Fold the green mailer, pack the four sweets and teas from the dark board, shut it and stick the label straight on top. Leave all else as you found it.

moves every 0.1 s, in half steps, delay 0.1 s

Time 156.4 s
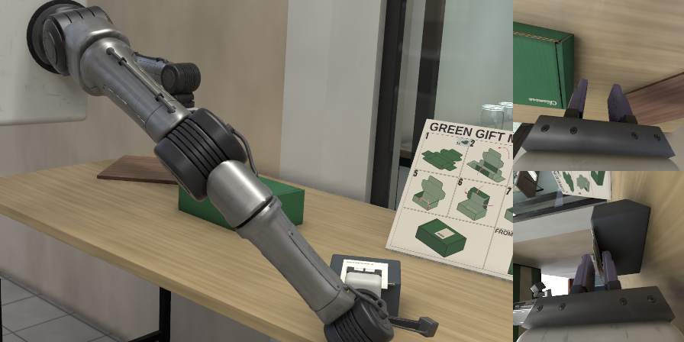C514 R551616537517500598500600500016e486560508 L460604709500600500431500573035e396552760

hold
hold
hold
hold
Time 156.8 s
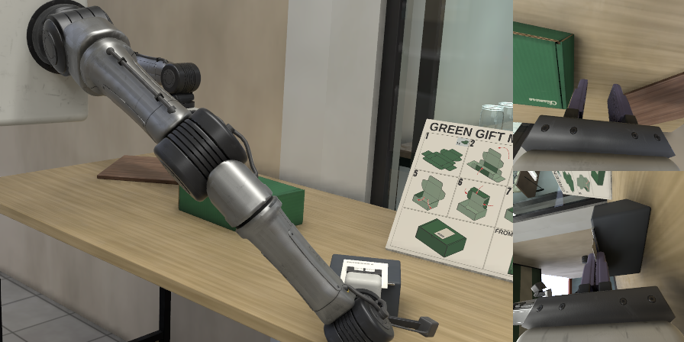C514 R551616537517500598500600500000e486560508 L460604709500600500431500573035e396552760

R499480488
R497456477
R494428471
R491414485500502500500
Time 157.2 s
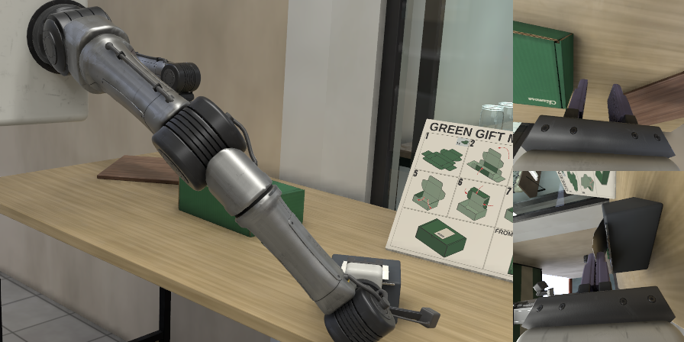C514 R550610535518500598500600500000e485556506 L460604709500600500431500573035e396552760

R481428527500506500500
R467456566500508500500
R460482587502510501500
R458496591502512501500
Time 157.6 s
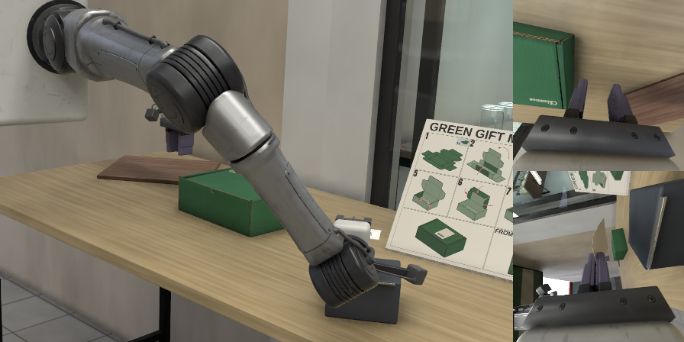C514 R547597540522501598500600499000e484535500 L460605708500600500431500573035e396552760

R459500594500512500500
R459500594498512499500
R461500594500512500500
R461500594500512500500
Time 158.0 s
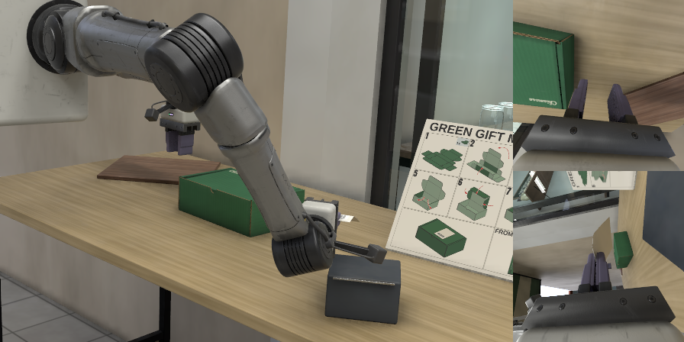C514 R537596563532501595500600499000e483528499 L460604709500600500431500573035e396552760

R459500594500512500500
R459500594500512500500
R462502593501512498500
R461504594501512498500
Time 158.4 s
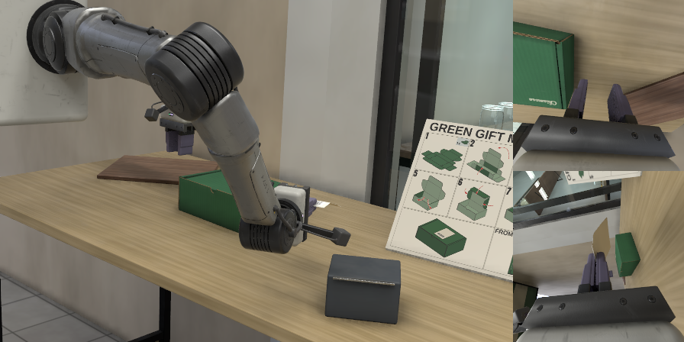C514 R529597584541500591500600500000e483530499 L460604709500600500431500573035e396552760

R459506594500512500500
R460506592500512500500
R460508592500512500500
R460508592500512500500e506588531
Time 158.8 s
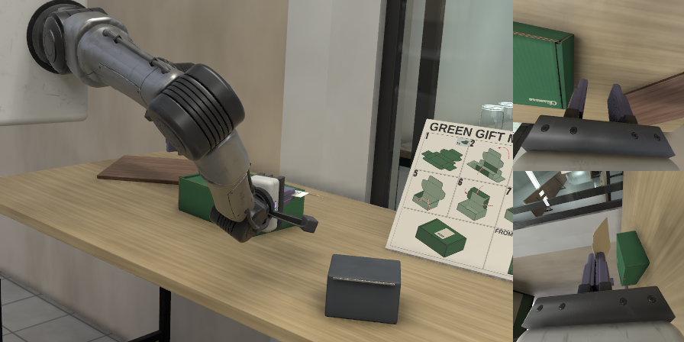C514 R520598605549500587500600500000e484544501 L460604709500600500431500573035e396552760

R460508592500512500500
R461506594500512500500
R459506594500512500500
R461508590498512499500
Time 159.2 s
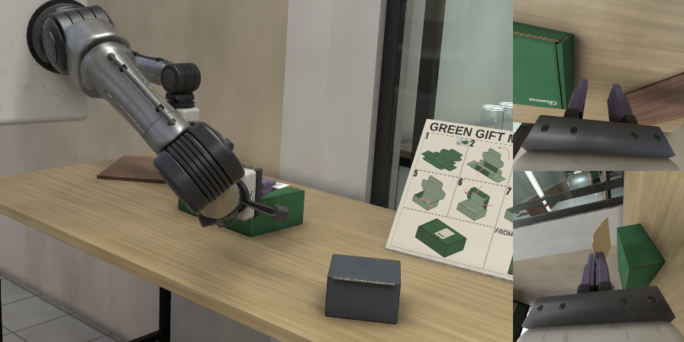C514 R513599623556500583500600500000e485565510 L460605709500600500431500573035e396552760

R464506583498510499500
R468506575500510500500e506570573
R469506572500510500500e541538589
R469506574500510500500e569508609
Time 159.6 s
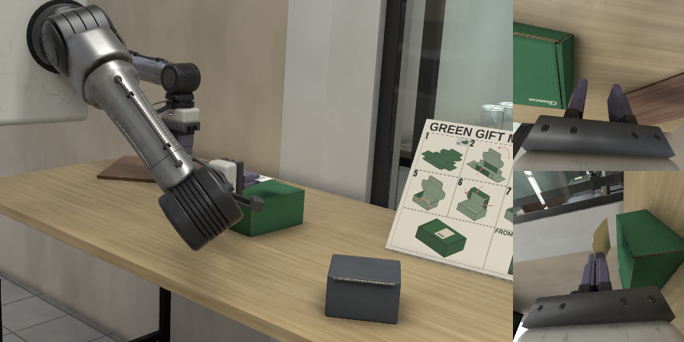C514 R505601641563500578500600500000e485585526 L460605709500600500431500573035e396552760

R470504576500510500500e574496626
R466506584500510500500e561498640
R463508586498512499500e542502644
R468506571498510499500e522502616
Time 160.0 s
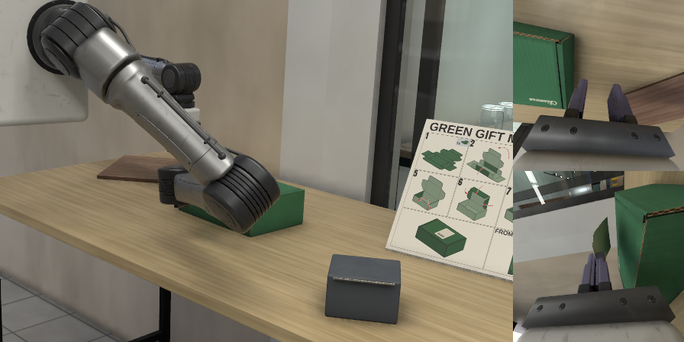C514 R497602661570500572500600500000e500586552 L460604709500600500431500573035e396552760

R478504547499506502500e508502578
R490502522e504500539
hold
hold
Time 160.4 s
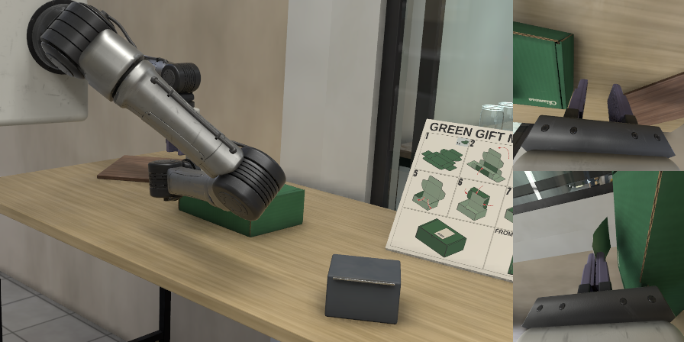C514 R493603670573500569500600500000e503586571 L460605709500600500431500573035e396552760

R500500500500500500500
L503500499
R501506498500498500500 L520502489
R501510498 L543502478e548498482
R502516496500498500500 L567500465500498500500
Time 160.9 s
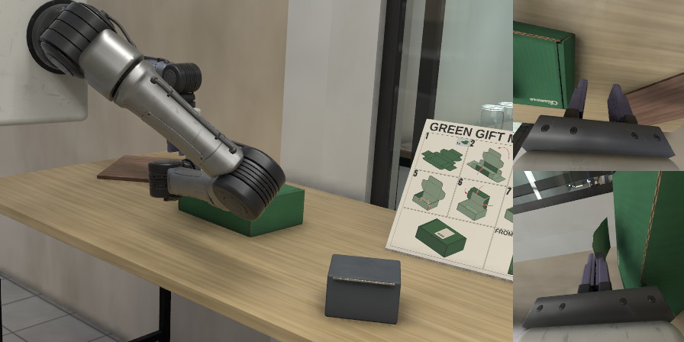C514 R493603670572500569500600500000e503586571 L461605708500600500431500573035e398552759

R501518498 L582500456
R501520498 L587502454
R500520500 L588502452
R500516500 L587500454
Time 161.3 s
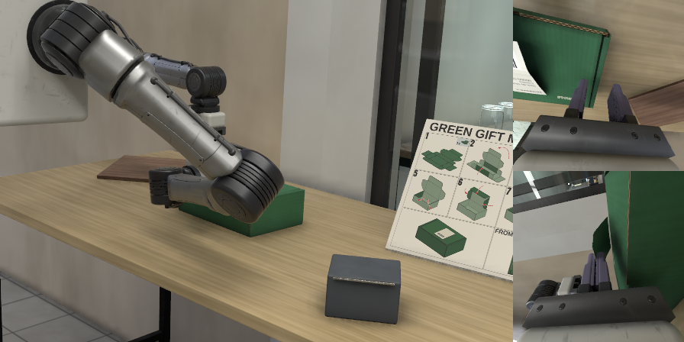C514 R493607669572500570500600500000e502587570 L478605699500600500431500572035e415553751

R500512500 L589500455
L589504455e572496434
L582508454e568492432
L559514461e547502445
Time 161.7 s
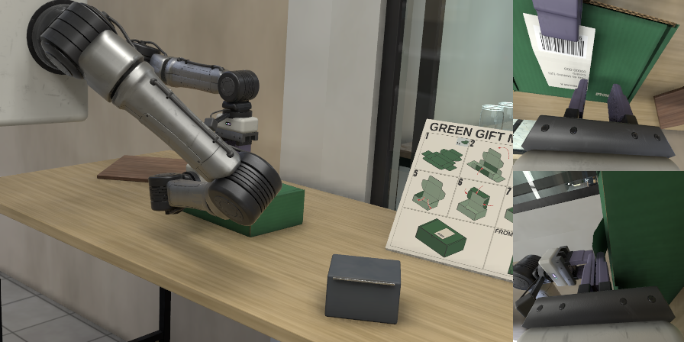C514 R493610669572500570500600500000e501588570 L497606688500600500431500572035e431553737

L534524474
L514530489
L503532497
L502530501
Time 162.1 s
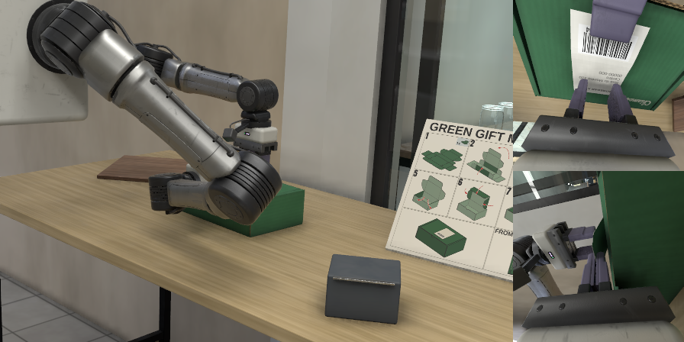C514 R493610669572500570500600500000e501588570 L506610682500600500431500572035e438555727

R500500500500500500512 L500530500
L500520500
hold
hold
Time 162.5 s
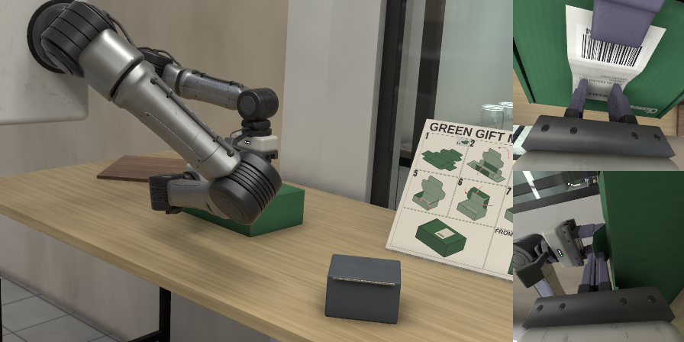C514 R493610670572500570500600500004e501588570 L507614682500600500431500572035e438558726

hold
hold
R485500484 L496512498
R469498466
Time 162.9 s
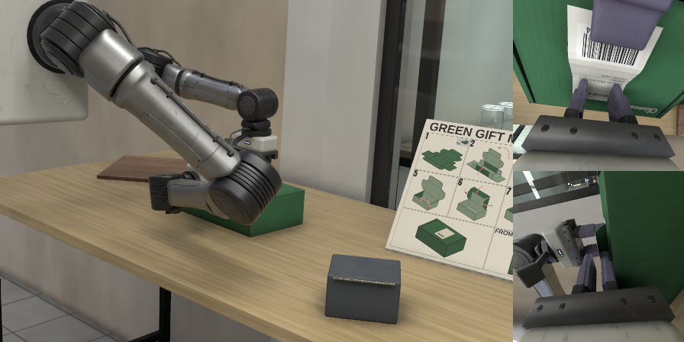C514 R493610669572500570500600500012e501588570 L507614682501600501431500572035e438558726

R458494443
R460490429 L496510498
R473486420e499488440 L495496498
R484484414501500498540e503478431 L488482492
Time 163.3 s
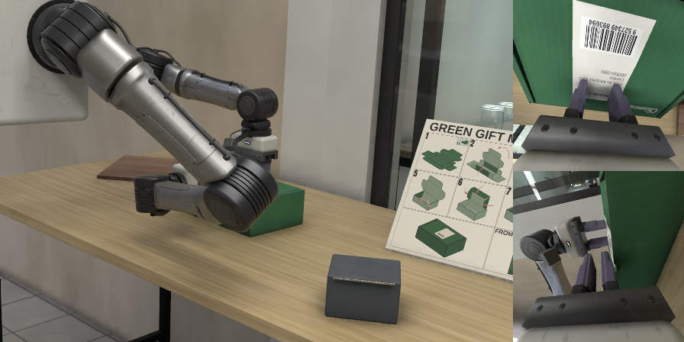C514 R487609661572501570500600500012e499589562 L507614682501600501431500572035e438558726

R492482413501500498540e501472426 L473480472
R493484418500500500540 L458492457
R494486436500500500540 L466508469
R496492456500500500540 L485516489
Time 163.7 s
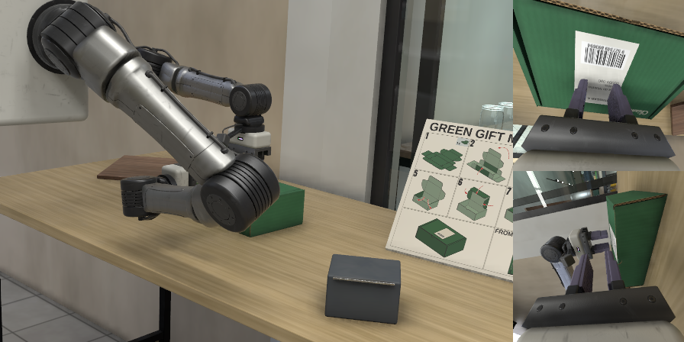C514 R483605640571501570500600499027e499583546 L501612677501600500431500572035e437557728

R498496479500500500534 L499518502
L503518503
L500512500
L498508499
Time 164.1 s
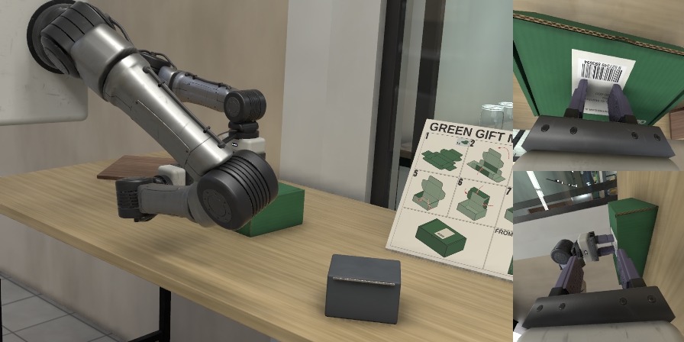C514 R482604634571501570500600499056e499581541 L499615676500600500431500572035e436559727

L498494499
L493480492e502486505
L473480472e499490506
L457492459e497502503
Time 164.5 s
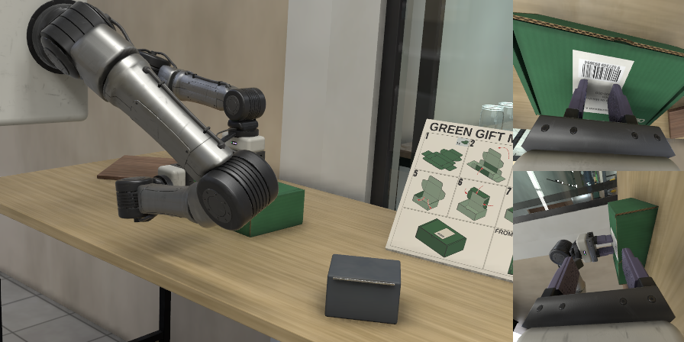C514 R482604634571501570500600499070e499581541 L499613675500600500431500572035e437558728

L467508467
L488518488
L498520499
R502500501 L502518501
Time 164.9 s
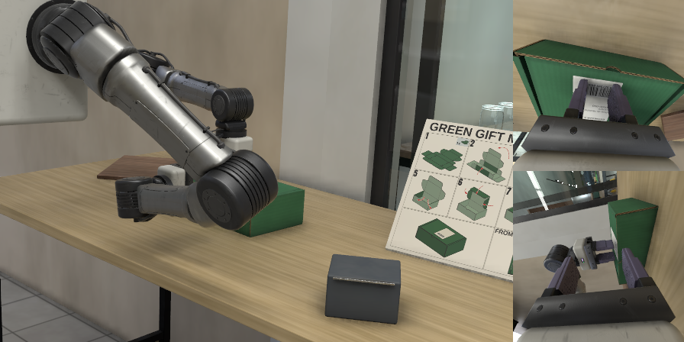C514 R482604634571501570500600499070e499581541 L492614669500600500431500572035e436560728

L500512500
hold
hold
hold
L500484500
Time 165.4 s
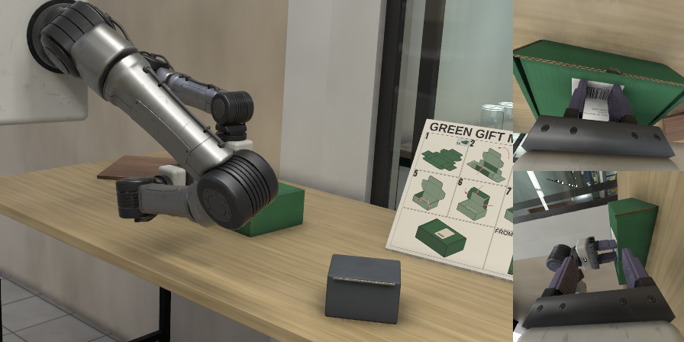C514 R482604634571501570500600499070e499581541 L492615669500600500431500572036e436560728

L494460504499500502534
L469446519
L439448538
L418460550e443476571
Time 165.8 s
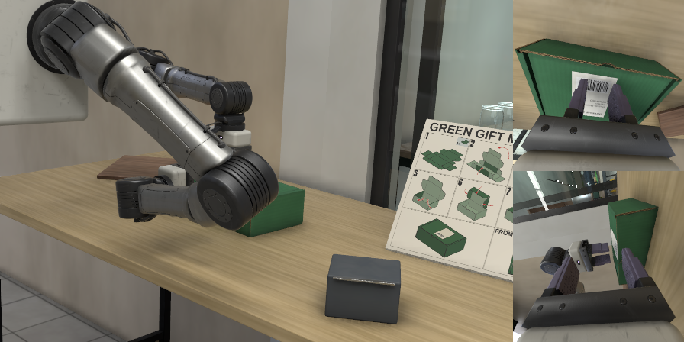C514 R482604634571501570500600499070e499581541 L490608670500600500431500572035e434557731

L410470553
L411476552
L411476552
L408476553
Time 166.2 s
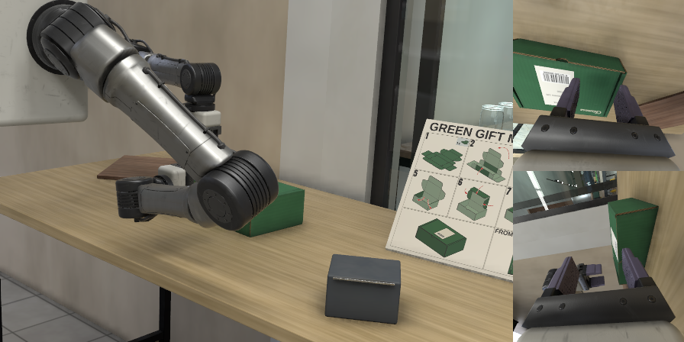C514 R482604634571501570500600499070e499581541 L471600682500600500431500572061e421553746

L411478552
L428482542
L452488529
L478494514
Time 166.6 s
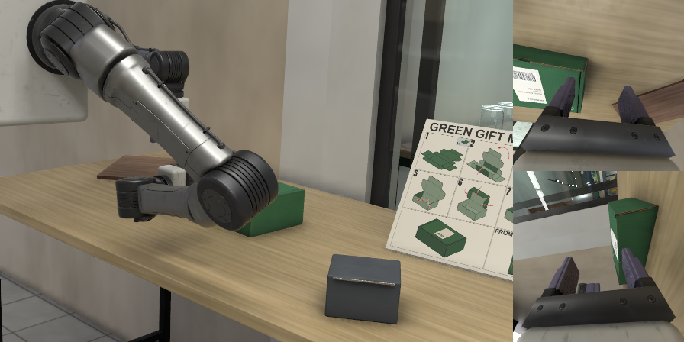C514 R482604634571501570500600499070e499581541 L453596692500600500431500572070e403551757

L494498504
hold
hold
hold
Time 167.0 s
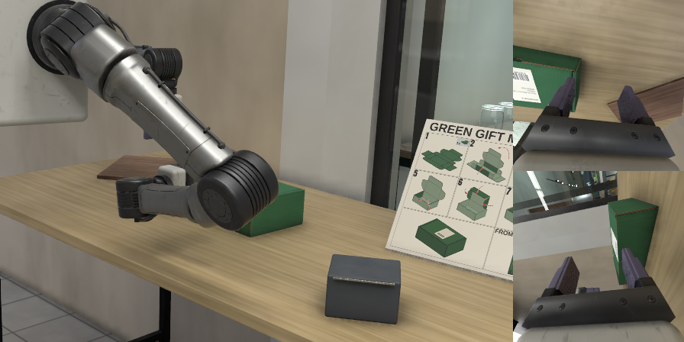C514 R482604634571501570500600499070e499581541 L450595694500600500431500572070e400550759

hold
hold
hold
hold
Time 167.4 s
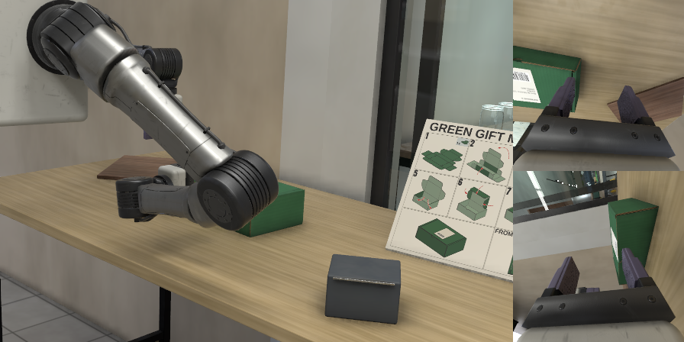C514 R482604634571501570500600499070e499581541 L450595694500600500431500572070e400550759

hold
hold
hold
hold
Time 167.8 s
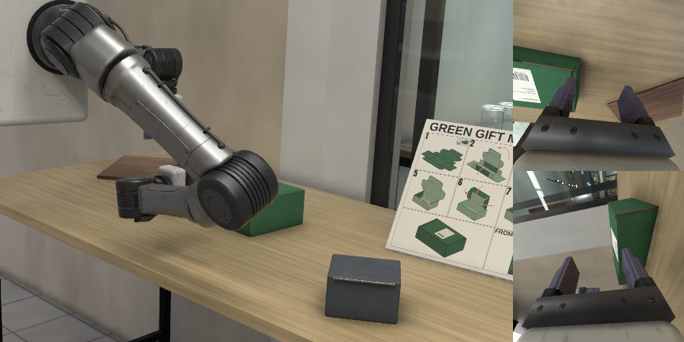C514 R482604634571501570500600499070e499581541 L450595694500600500431500572070e400550759

done
